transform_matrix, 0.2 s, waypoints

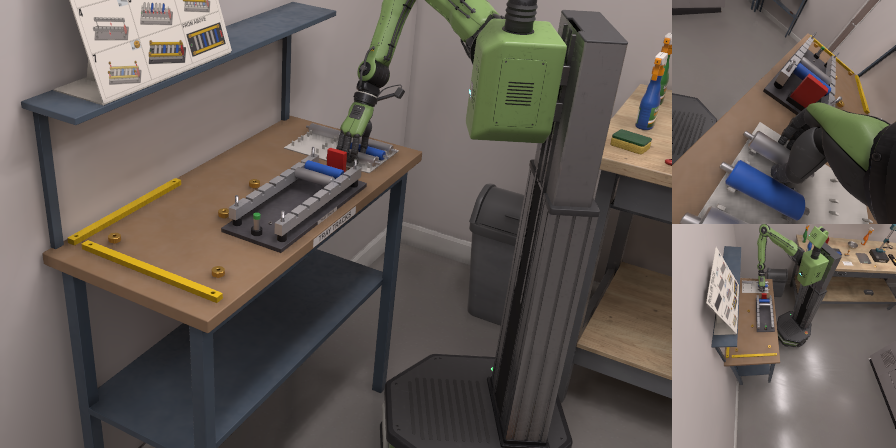R 368 -270 19, -5 -9 -99, 49 87 -11, 32, tips 15 23 125, 21 71 126, 4 71 126, -13 72 121. Base. Camera 430 1803 964, -1 -87 -49, -100 -2 5
matrix: -0.872 0.487 -0.049 0.368 0.489 0.867 -0.093 -0.270 -0.002 -0.105 -0.994 0.019; gripper: 0.032; thumb: 0.015 0.023 0.125; index: 0.021 0.071 0.126; middle: 0.004 0.071 0.126; ring: -0.013 0.072 0.121
base: 0.000 0.000 0.000

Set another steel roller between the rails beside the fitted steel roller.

matrix: -0.872 0.487 -0.049 0.368 0.489 0.867 -0.093 -0.269 -0.002 -0.105 -0.994 0.019; gripper: 0.011; thumb: 0.015 0.029 0.125; index: 0.021 0.064 0.126; middle: 0.004 0.065 0.126; ring: -0.013 0.067 0.121
